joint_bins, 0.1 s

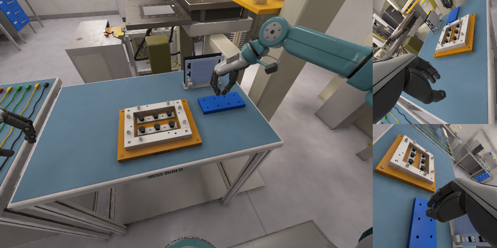R joints 93 54 -80 86 107 -62 -37, 568 -248 97, 1 1 -100, 45 89 1, 3, tips 15 37 125, 24 56 125, 6 54 125. L joints 119 85 -103 118 103 -56 -14, 450 320 136, 2 -3 -100, -70 71 -4, 29, tips 15 -25 124, 23 -69 125, 6 -69 126. Torso joints 255. Base. Head -14 50. Camera 164 -19 445, 63 -16 -76, -24 -97 0

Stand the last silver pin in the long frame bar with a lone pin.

129 126 127 146 119 133 147 0 128 128 128 128 128 128 128 128 128 128 128 128 128 128 128 128 78 128 128 128 128 128 128 128 128 128 128 128 128 128 128 128
